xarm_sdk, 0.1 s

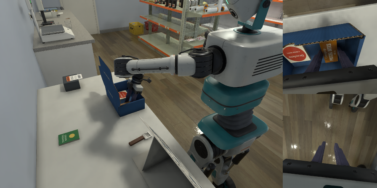R 410 -159 928, -1 -1 -100, 1 100 -1, 34. L 441 410 801, -2 37 -93, -100 -4 0, 54. Base. Camera -416 687 1522, 75 -33 -58, -41 -91 -1
right.set_servo_cartesian([410.1, -159.0, 928.0, -179.6, -0.6, 179.6])
right.set_gripper_position(224)
left.set_servo_cartesian([440.8, 409.9, 801.3, 179.8, 22.0, -87.5])
left.set_gripper_position(357)
base.move(0.0, 0.0, 0.0)

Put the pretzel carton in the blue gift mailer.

right.set_servo_cartesian([410.2, -158.8, 928.0, -179.6, -0.6, 179.6])
left.set_servo_cartesian([440.8, 409.9, 800.3, 179.9, 22.0, -87.5])
left.set_gripper_position(437)
base.move(0.3, 0.0, 0.0)
